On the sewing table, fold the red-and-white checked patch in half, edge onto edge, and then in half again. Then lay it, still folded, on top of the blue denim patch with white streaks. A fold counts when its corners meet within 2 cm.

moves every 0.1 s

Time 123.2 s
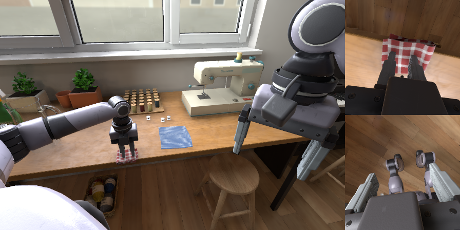C532 R543557303500600500583500444094e587532255 L455619367500600499403500477026e402563317

L501502494500506501500
L501502495
L501502496
L501502496499500500500
hold
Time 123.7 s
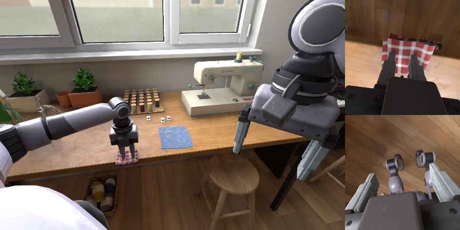C532 R543557303500600500583500444094e587532255 L455619365500600500402500482026e401562317

L500502498
L500502498
hold
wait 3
L500500500
L500498500
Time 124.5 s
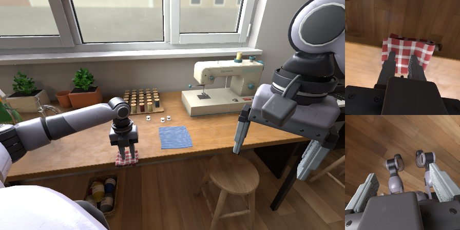C532 R543557303500600500583500444094e587532255 L455619364500600499402500482026e401562317

L500496500
L500494499
L500492499501500500500
L501490499503498500500
L501489499505495501500
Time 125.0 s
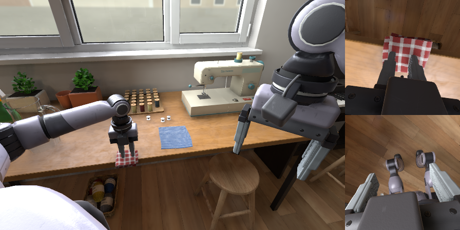C532 R543557303500600500583500444094e587532255 L455616364500600500402500482026e400561317

L501489498508491501500
L501489497511489501500
L501490496512487501500
L501491496513487500500
L501492495513487499500
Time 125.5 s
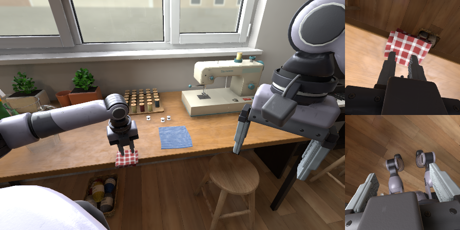C532 R543557303500600500583500444094e587532255 L456610362496598520407504462026e396556314

L501492494513487499500
L502493494513487498500
L502495494514488498500
L501496494514488497500
L501497493513488497500
